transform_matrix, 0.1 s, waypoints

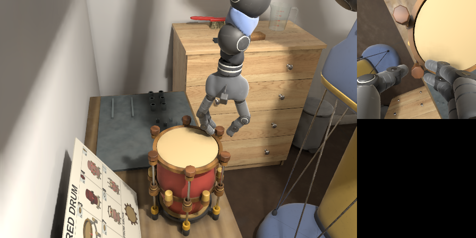R 615 44 274, 0 -1 -100, 87 -49 1, 32, tips 0 -28 176, 15 26 178, -15 26 178. Base. Camera 889 672 782, -19 -79 -58, -98 21 3
matrix: 0.493 0.870 0.004 0.615 0.870 -0.493 -0.005 0.044 -0.003 0.006 -1.000 0.274; gripper: 0.032; thumb: 0.000 -0.028 0.176; index: 0.015 0.026 0.178; middle: -0.015 0.026 0.178
base: 0.000 0.000 0.000

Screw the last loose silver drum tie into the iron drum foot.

matrix: 0.094 0.996 0.006 0.614 0.996 -0.094 -0.001 0.043 -0.001 0.006 -1.000 0.274; thumb: 0.000 -0.027 0.176; index: 0.015 0.027 0.178
